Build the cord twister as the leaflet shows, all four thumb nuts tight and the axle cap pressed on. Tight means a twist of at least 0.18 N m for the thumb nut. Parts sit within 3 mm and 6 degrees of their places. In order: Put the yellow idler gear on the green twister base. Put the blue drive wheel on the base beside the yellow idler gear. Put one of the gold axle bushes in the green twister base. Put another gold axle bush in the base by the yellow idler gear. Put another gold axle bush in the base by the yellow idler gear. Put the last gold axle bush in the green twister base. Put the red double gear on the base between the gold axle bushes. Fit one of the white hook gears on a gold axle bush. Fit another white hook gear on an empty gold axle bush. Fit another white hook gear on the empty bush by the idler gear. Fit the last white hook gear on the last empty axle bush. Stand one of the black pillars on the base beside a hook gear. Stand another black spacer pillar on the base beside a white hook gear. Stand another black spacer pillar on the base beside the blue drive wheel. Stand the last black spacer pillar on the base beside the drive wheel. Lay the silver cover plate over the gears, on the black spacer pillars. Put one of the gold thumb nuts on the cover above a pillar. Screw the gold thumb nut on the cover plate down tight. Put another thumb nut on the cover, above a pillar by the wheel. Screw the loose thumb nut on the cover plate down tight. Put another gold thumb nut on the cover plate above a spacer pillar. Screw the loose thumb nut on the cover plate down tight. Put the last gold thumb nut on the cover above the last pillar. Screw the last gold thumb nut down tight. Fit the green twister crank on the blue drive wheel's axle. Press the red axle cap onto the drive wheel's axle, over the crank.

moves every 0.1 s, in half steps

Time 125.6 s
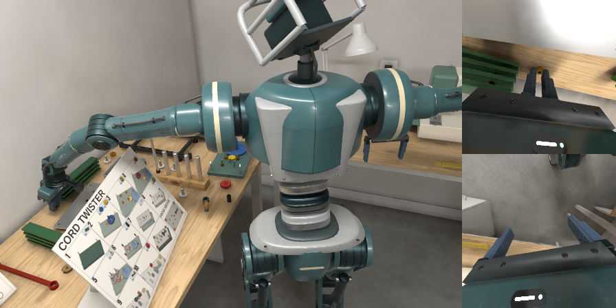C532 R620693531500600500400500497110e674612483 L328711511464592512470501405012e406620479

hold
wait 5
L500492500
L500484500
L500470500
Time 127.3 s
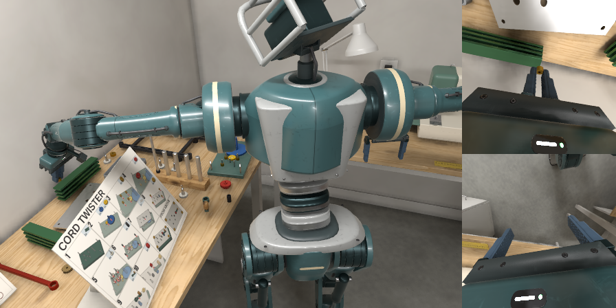C532 R620693531500600500400500497110e674612483 L338684521465592516461501408012e405608461

L558486566500518500500
L561490566500518500500
L562490568500518500500
L561490569500518497500
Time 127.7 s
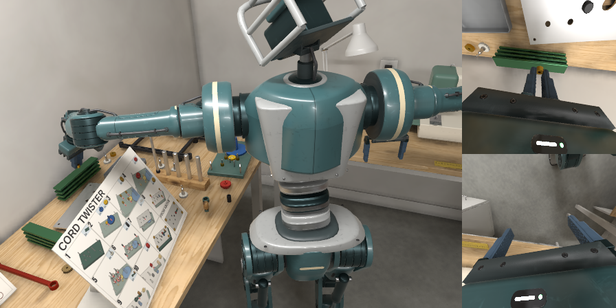C532 R620693531500600500400500497110e674612483 L351681536467592520449500414012e405608463

L559490570500520497500
L558490572500522500500
L558492575500522500500
L555494574500524500500
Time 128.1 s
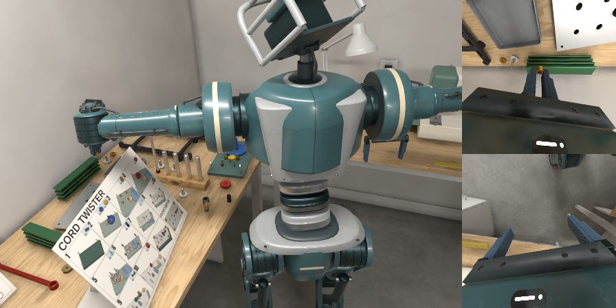C532 R620693531500600500400500497110e674612483 L364679552471592525436501423012e405610470

L552496574500524500500
L553498576500526500500
L553500576500526500500
L551500576501526499500e508504553
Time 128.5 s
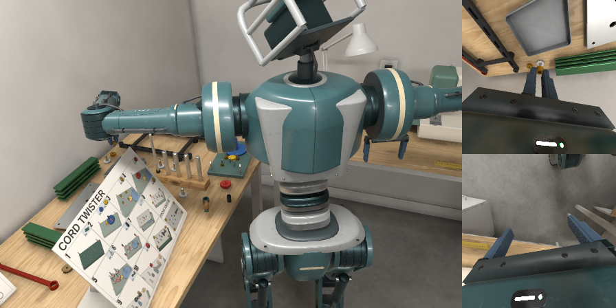C532 R620693531500600500400500497110e674612483 L376679568477593530422501437012e405613480

L549500574503526500500
L552500574501528501500
L555502572500528500500
L561502566500524500500
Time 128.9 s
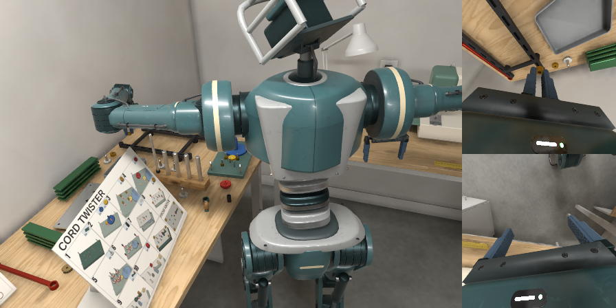C532 R620693531500600500400500497110e674612483 L388679584484592535411501455012e408614493

L568504559500522500500
L576504541500520500500e511500533
L581504523500514500500
L588500504500508500500
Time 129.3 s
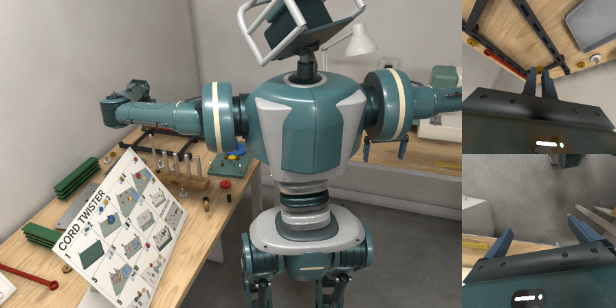C532 R620693531500600500400500497110e674613483 L405680594489592537405501468012e411615500

L590502488500504500500
L587506480
L584508477
L586508475
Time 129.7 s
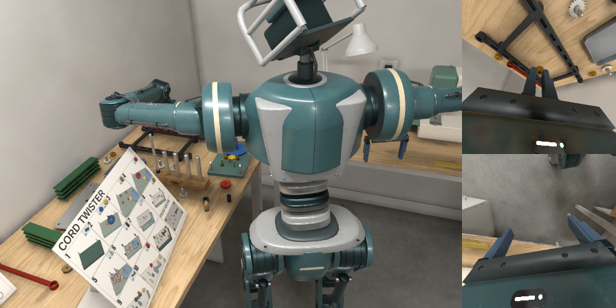C532 R620693531500600500400500497110e674613483 L424681590489592537405501470012e411615499

L587508477
L587508477e505498512
L587508474e508498517
L586506472
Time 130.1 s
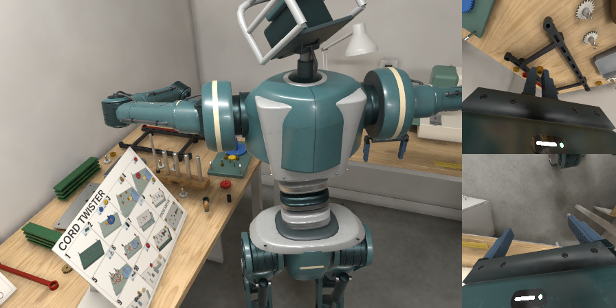C532 R620692531500600500400500497110e674612483 L443682585489592537405501470012e412616502

L585504471
L585506468
L585508463
L578510458
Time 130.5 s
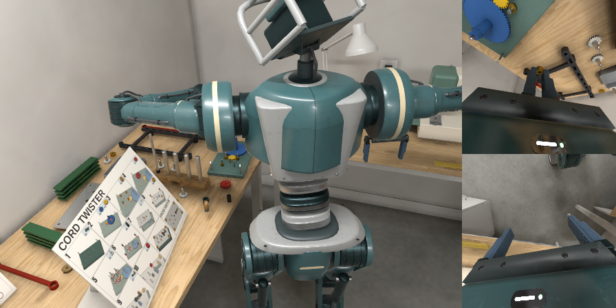C532 R620693531500600500400500497110e674612483 L462684577489592537405501470012e414618507

L573510455e515508525
L566512453e515508525
L559512454e516512523
L554512456
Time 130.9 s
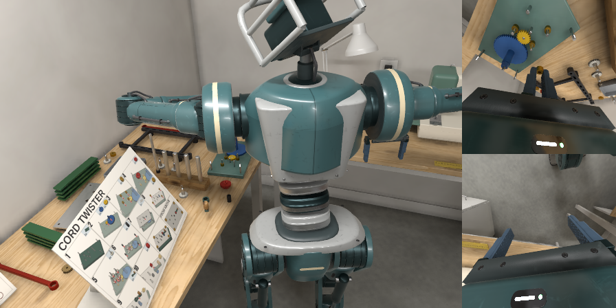C532 R620693531500600500400500497110e674613483 L477686567489592537405501470012e418621512

L550514457
L541518462
L535520468
L528522474
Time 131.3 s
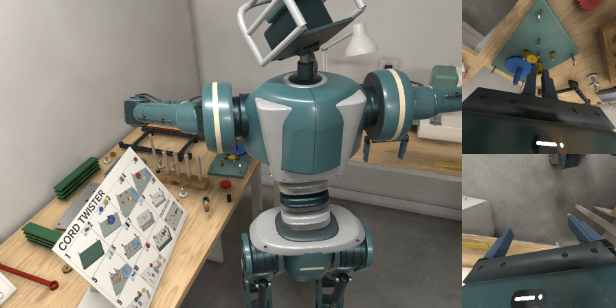C532 R620693531500600500400500497110e674613483 L486690559489592537405501470012e422625516

L522524480
L513524488
L507522493
L504516496
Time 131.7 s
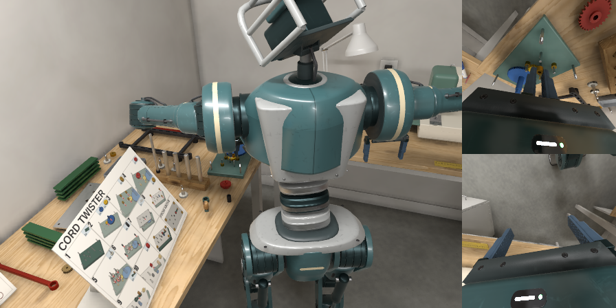C532 R620693531500600500400500497110e674613483 L490695555489592537405501470012e424628518

L501512499
L500506500
hold
hold
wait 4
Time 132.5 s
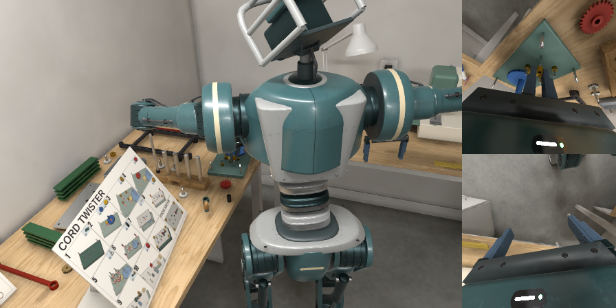C532 R620693531500600500400500497110e674613483 L490696555489592537405501470012e424629518

L500502500
L499504501
L499506501
L499506501
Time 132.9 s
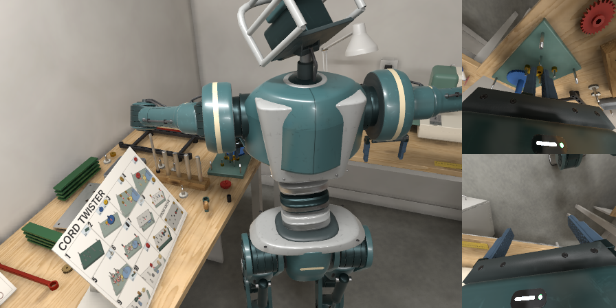C532 R620693531500600500400500497110e674613483 L490697556489592537405501470012e424629518

L500504500
L500504500
L500506500
L500508500
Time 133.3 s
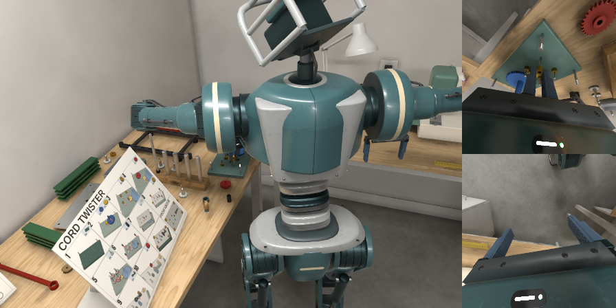C532 R620693531500600500400500497110e674613483 L490698556489592537405501470012e425630518

L500508500
L501506499
L501506499
L500508500
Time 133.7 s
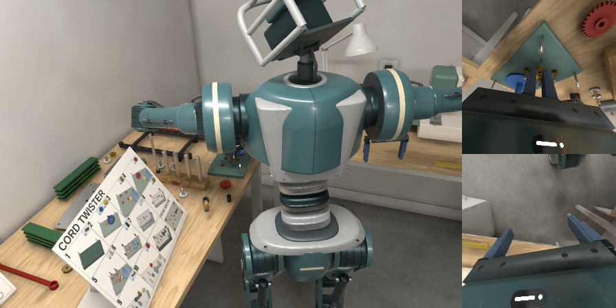C532 R620693531500600500400500497110e674613483 L490700556489592537405501470012e425631518

L501508499
L501508499
L501508499
L501508499
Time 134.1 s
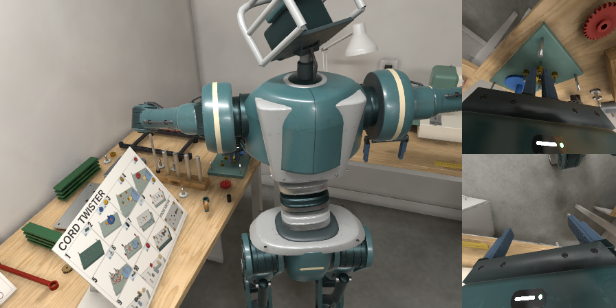C532 R620693531500600500400500497110e674613483 L490702556489592537405501470012e425632518

L501508499
L501510499
L501510499e501496501
L500508497
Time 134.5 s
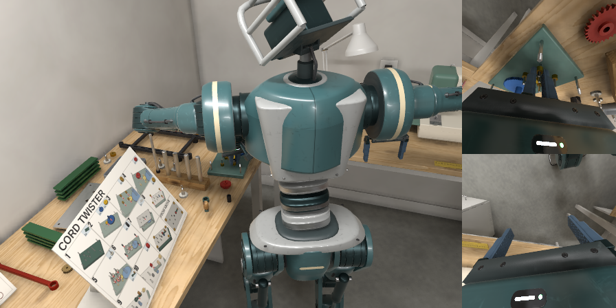C532 R620692531500600500400500497110e674612483 L490703556489592537405501470012e426632518

L501506499
L501508499
L501508499
L500508500
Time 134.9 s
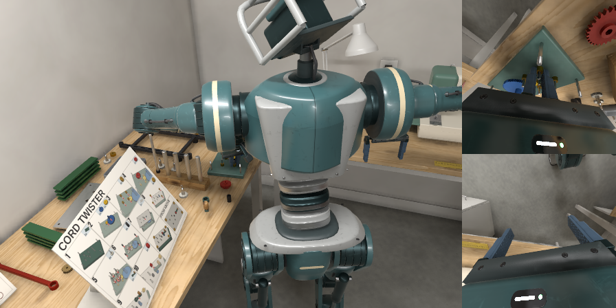C532 R620693531500600500400500497110e674612483 L490705556489592537405501470012e426632518

L500506500
hold
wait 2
L500500500500500500510
hold
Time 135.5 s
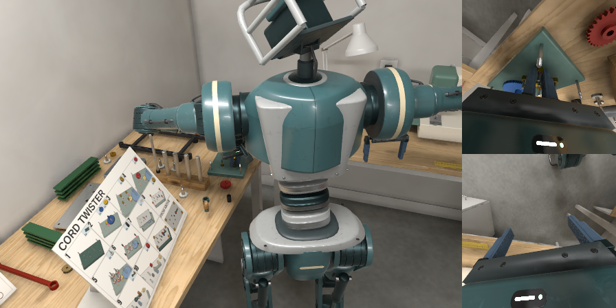C532 R620693531500600500400500497110e674612483 L490706556489592537405501470013e426633518

hold
hold
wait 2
R500496500 L500496500
R500482500e500484497 L500482500e500482500
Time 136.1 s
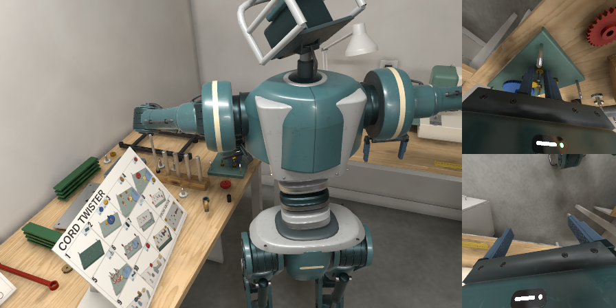C532 R620692531500600500400500497110e674612483 L490706556489592537405501470022e426633518

R500466500e500466500 L500464500e500464500
R500456500e500454500 L500454500e500454500
R500452500e500454500 L500454500e500454500
R500456500e500456500 L500458500e500456500
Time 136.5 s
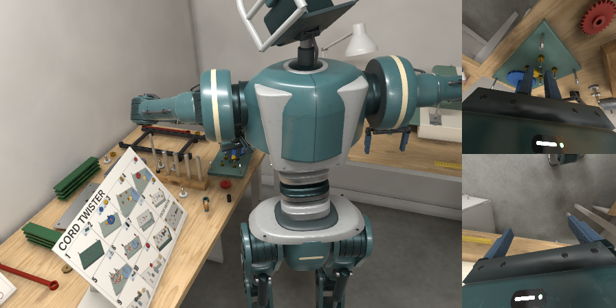C532 R620683531500600500400500497110e674603483 L490696555489592537405501470022e426624518

R500468500e500464503 L500468500e500464500
R500486500 L500486500
hold
R500500500
